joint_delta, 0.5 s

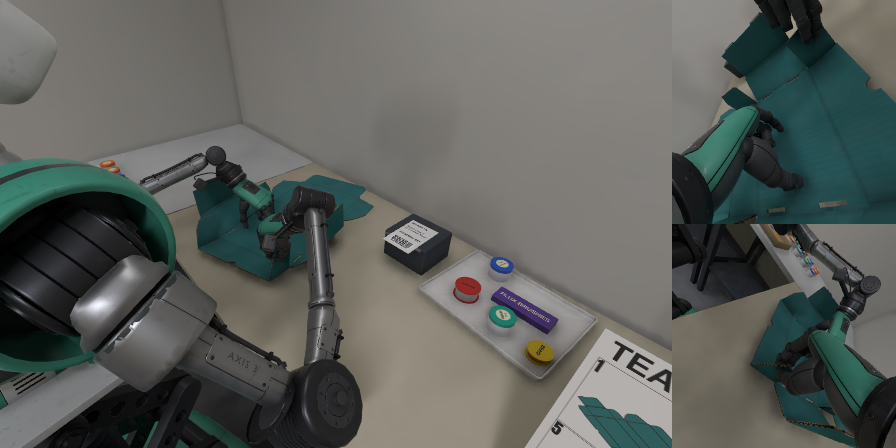R joints 25 43 -21 119 76 -78 -50, 420 -124 64, 14 6 -99, 6 100 7, 0, tips 16 42 123, 25 53 124, 6 54 124, -9 40 59, -21 39 53. L joints 46 19 -35 83 63 -78 -47, 535 37 16, 2 -1 -100, -19 98 -1, 54, tips 13 3 124, 14 -87 125, 6 -44 72, -10 -40 64, -22 -40 58. Torso joints 220. Base. Camera -36 -558 576, 70 43 -57, 51 -86 -2

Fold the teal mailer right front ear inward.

R691391423239566360524500t505536478i494481490m498481488r499502498l500501499 L496495493476496507488495t502493501i501497501m500500499r500500500l500500500 B500500500
